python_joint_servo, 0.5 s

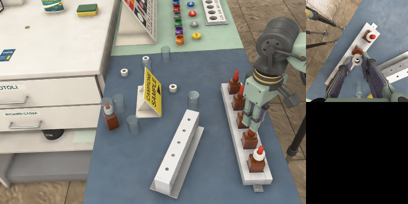R joints -107 110 57 130 52 100 -158, 469 155 136, 0 0 -100, 82 57 -1, 25. Torso joints 618. Base. Camera 697 639 715, 5 -70 -71, -100 1 -8
arm.servo_j([-1.859, 1.928, 0.989, 2.275, 0.911, 1.738, -2.757])
arm.gripper.move(0.025)
torso.move(0.618)
base.move(0.000, 0.000, 0.000)

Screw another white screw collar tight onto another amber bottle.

arm.servo_j([-1.864, 1.910, 1.026, 2.307, 0.947, 1.710, -2.758])
arm.gripper.move(0.023)
